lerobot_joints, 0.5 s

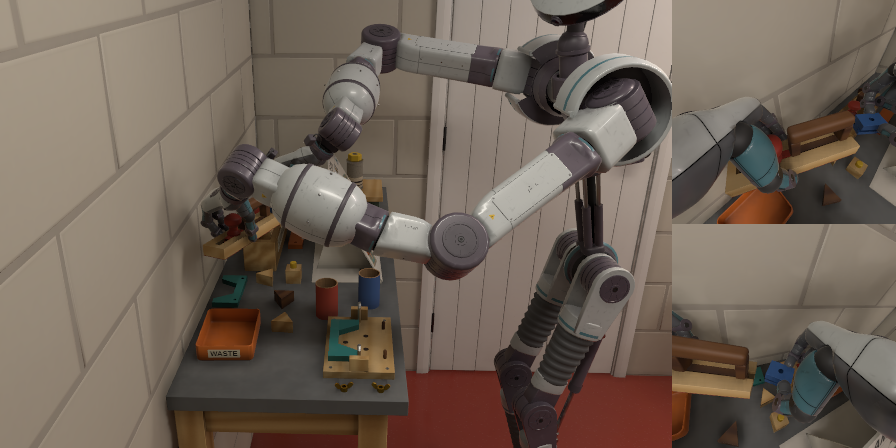R joints 110 25 -111 103 52 -82 136, 753 -11 232, 25 20 -95, 71 -70 4, 13, tips 24 35 133, 26 80 135, 9 56 79. L joints 67 26 -32 68 71 -79 -3, 850 150 227, -23 -34 -91, -86 51 3, 52, tips 21 -19 153, 29 -91 155, 6 -91 155. Torso joints 555. Base. Camera 693 1511 815, -5 -92 -39, -100 6 0
{"right_j1.pos": 109.8, "right_j2.pos": 25.3, "right_j3.pos": -111.4, "right_j4.pos": 102.9, "right_j5.pos": 52.0, "right_j6.pos": -81.6, "right_j7.pos": 136.1, "right_grip.pos": 11, "right_thumb_x.pos": 24.4, "right_thumb_y.pos": 34.9, "right_thumb_z.pos": 132.7, "right_index_x.pos": 26.0, "right_index_y.pos": 79.9, "right_index_z.pos": 134.8, "right_middle_x.pos": 8.5, "right_middle_y.pos": 55.8, "right_middle_z.pos": 79.0, "left_j1.pos": 67.0, "left_j2.pos": 25.5, "left_j3.pos": -31.7, "left_j4.pos": 67.6, "left_j5.pos": 70.8, "left_j6.pos": -79.2, "left_j7.pos": -2.8, "left_grip.pos": 43, "left_thumb_x.pos": 20.8, "left_thumb_y.pos": -19.2, "left_thumb_z.pos": 153.2, "left_index_x.pos": 29.1, "left_index_y.pos": -91.2, "left_index_z.pos": 154.6, "left_middle_x.pos": 5.8, "left_middle_y.pos": -91.5, "left_middle_z.pos": 154.8, "t1.pos": 554.6, "forward.pos": 0.0, "left.pos": 0.0, "turn_left.pos": 0.0}

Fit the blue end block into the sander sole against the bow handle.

{"right_j1.pos": 109.2, "right_j2.pos": 24.2, "right_j3.pos": -111.1, "right_j4.pos": 101.9, "right_j5.pos": 51.9, "right_j6.pos": -81.5, "right_j7.pos": 136.2, "right_grip.pos": 0, "right_thumb_x.pos": 25.2, "right_thumb_y.pos": 43.0, "right_thumb_z.pos": 129.5, "right_index_x.pos": 27.2, "right_index_y.pos": 70.6, "right_index_z.pos": 131.2, "right_middle_x.pos": 8.5, "right_middle_y.pos": 55.9, "right_middle_z.pos": 79.0, "left_j1.pos": 66.9, "left_j2.pos": 25.5, "left_j3.pos": -31.6, "left_j4.pos": 67.5, "left_j5.pos": 71.0, "left_j6.pos": -79.2, "left_j7.pos": -2.8, "left_grip.pos": 31, "left_thumb_x.pos": 23.1, "left_thumb_y.pos": -52.0, "left_thumb_z.pos": 146.3, "left_index_x.pos": 29.7, "left_index_y.pos": -70.0, "left_index_z.pos": 149.5, "left_middle_x.pos": 5.6, "left_middle_y.pos": -80.2, "left_middle_z.pos": 152.3, "t1.pos": 554.9, "forward.pos": 0.0, "left.pos": -0.2, "turn_left.pos": 0.0}
